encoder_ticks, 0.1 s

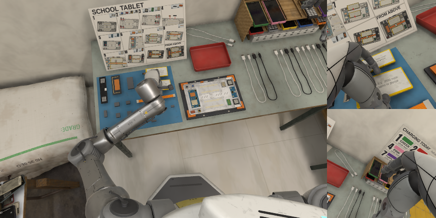R joints 82 81 -42 96 -95 92 -146, 592 -324 465, 0 0 -100, 100 0 0, 104, tips 9 -10 133, 25 112 135, 7 113 135, -11 113 131. L joints 32 36 -47 111 17 -75 74, 646 130 24, 5 -24 -97, -99 -12 -2, 29, tips 14 -19 123, 17 -80 123, 7 -48 72, -11 -45 64. Torso joints 732. Base. Camera 159 132 956, 36 -1 -93, -6 -100 -1
2985,2969,1575,3139,963,3092,391,104,9,-10,133,25,112,135,7,113,135,-11,113,131,2412,2458,1511,3309,2246,1200,2885,29,14,-19,123,17,-80,123,7,-48,72,-11,-45,64,732,0,0,2048

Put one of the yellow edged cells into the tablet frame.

2985,2970,1575,3140,963,3092,391,104,9,-10,133,25,112,135,7,113,135,-11,113,131,2417,2461,1516,3316,2253,1190,2884,14,14,-27,121,18,-72,121,7,-48,69,-11,-46,62,732,0,0,2048
